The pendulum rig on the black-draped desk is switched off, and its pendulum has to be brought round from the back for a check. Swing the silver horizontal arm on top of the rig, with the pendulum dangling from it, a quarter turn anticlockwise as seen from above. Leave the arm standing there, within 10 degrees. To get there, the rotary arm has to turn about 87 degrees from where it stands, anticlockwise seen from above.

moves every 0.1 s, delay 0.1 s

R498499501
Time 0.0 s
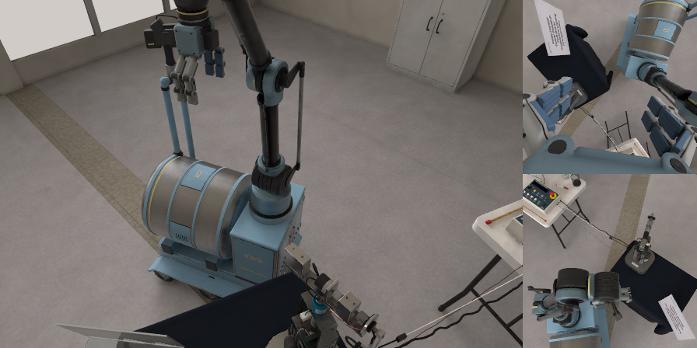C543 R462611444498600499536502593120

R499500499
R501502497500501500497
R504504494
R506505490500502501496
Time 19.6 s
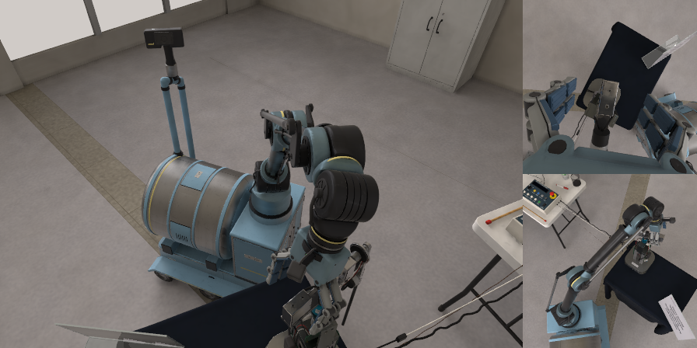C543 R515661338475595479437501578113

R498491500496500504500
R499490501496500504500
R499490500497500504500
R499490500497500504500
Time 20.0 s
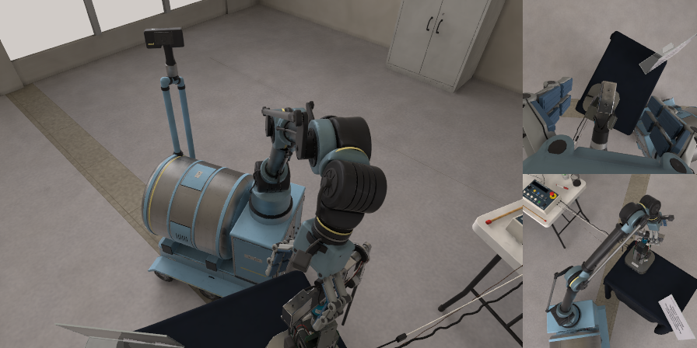C543 R515658338470592474437502578120

R498490501497500504500
R498491503497500503500
R497492504498500503500
R496491509
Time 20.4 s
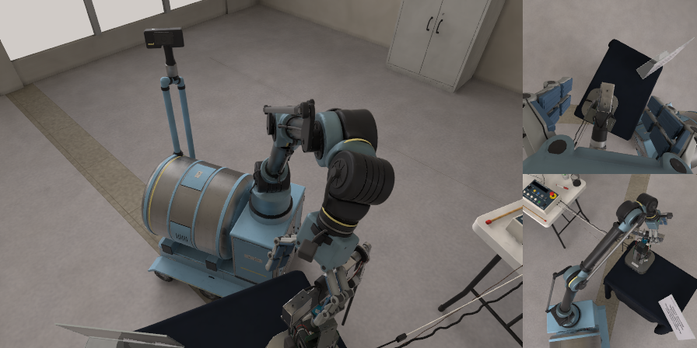C543 R515654339466589470437502578120

R495491513499500501500
R493490517
R493490519
R492488522
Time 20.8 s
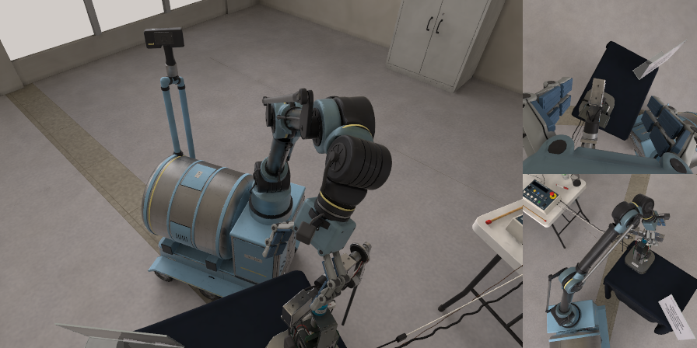C543 R513650344464588469437501578120

R492488524
R492488526
R492488528
R491487529
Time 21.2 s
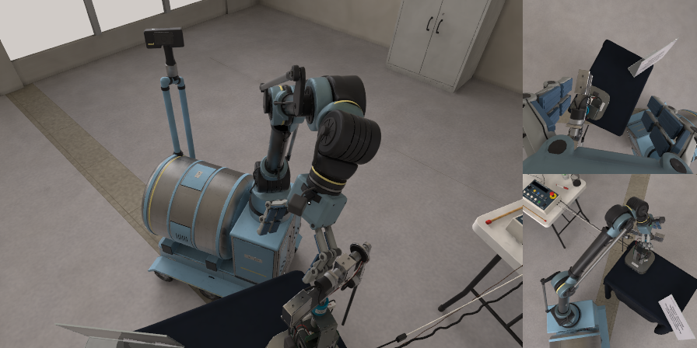C543 R510646355464588469437502578120

R489486529
R489486529
R489486530
R490485530
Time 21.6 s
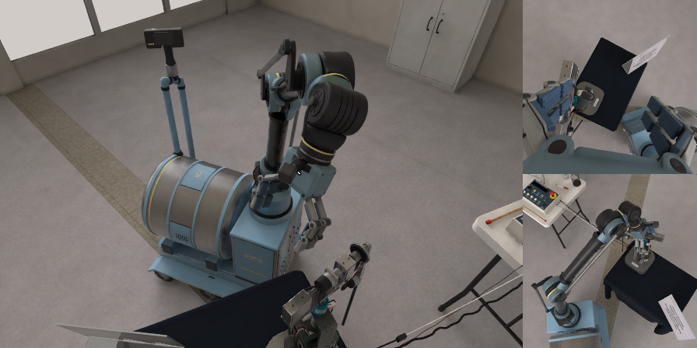C543 R506640367464588469437502578120

R489485529
R490486527
R491488525
R493490522
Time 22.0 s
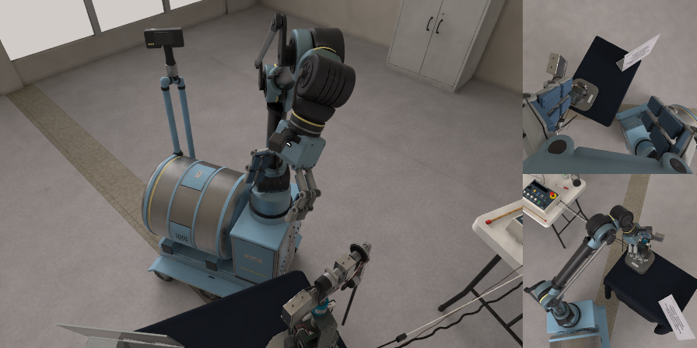C543 R502634379464588469437502578120

R493491519
R494493517
R494494514
R495496510
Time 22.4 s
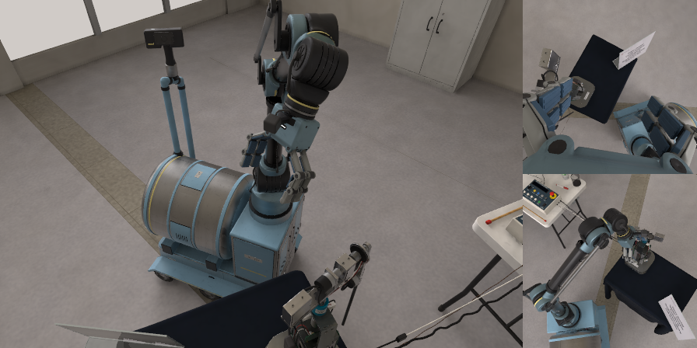C543 R500631387464588469437502578120

R496497506
hold
R498498501
hold
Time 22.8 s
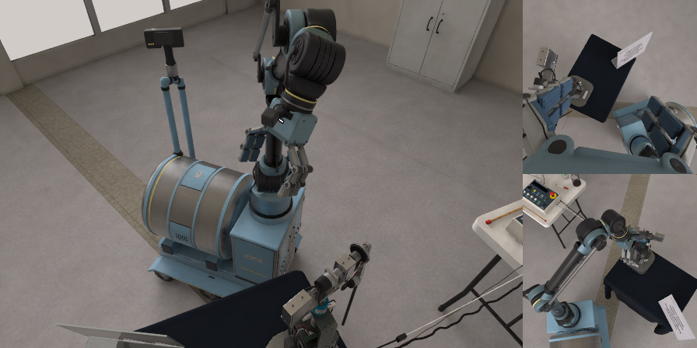C543 R499630389464588469437502578120

hold
hold
hold
hold
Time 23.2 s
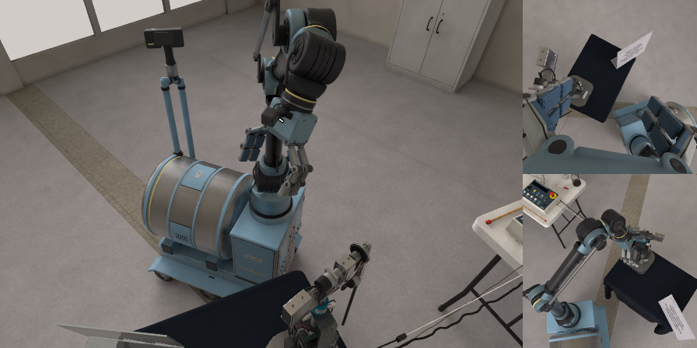C543 R499630389464588469437501578120

hold
hold
hold
hold
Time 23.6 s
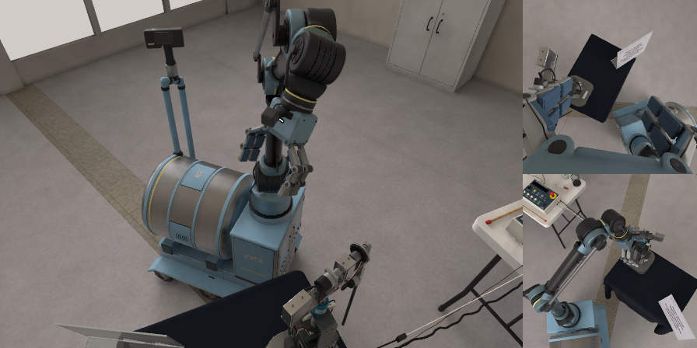C543 R499630389464588469437501578120

done
